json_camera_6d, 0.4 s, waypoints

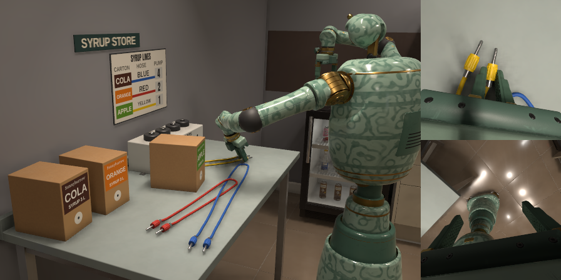R 576 -309 2030, -1 96 27, 81 -16 57, 110. L 150 82 1838, 40 78 49, 54 23 -81, 16. Base. Camera 1460, 1 -96 -28
{"right": {"position": [0.576, -0.309, 2.030], "rotation": [-0.590, -0.226, 0.775, 0.807, -0.157, 0.569], "gripper": 0.110}, "left": {"position": [0.150, 0.082, 1.838], "rotation": [0.742, -0.585, 0.326, 0.540, 0.234, -0.809], "gripper": 0.016}, "base": [0.000, 0.000, 0.000]}

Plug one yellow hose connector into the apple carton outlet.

{"right": {"position": [0.576, -0.309, 2.030], "rotation": [-0.590, -0.226, 0.775, 0.807, -0.157, 0.569], "gripper": 0.110}, "left": {"position": [0.151, 0.071, 1.833], "rotation": [0.738, -0.584, 0.338, 0.547, 0.225, -0.806], "gripper": 0.000}, "base": [0.000, 0.000, 0.000]}
